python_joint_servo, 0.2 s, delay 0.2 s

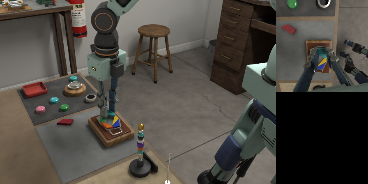R joints 9 39 -9 99 6 41 39, 531 -143 62, 2 -3 -100, -86 -52 0, 24. Torso joints 405. Base. Camera 638 557 548, -24 -82 -52, -96 27 1
arm.servo_j([0.150, 0.681, -0.152, 1.725, 0.104, 0.715, 0.681])
arm.gripper.move(0.024)
torso.move(0.405)
base.move(0.000, 0.000, 0.000)

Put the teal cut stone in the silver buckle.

arm.servo_j([0.359, 0.641, -0.004, 1.825, 0.254, 0.583, 0.453])
arm.gripper.move(0.021)
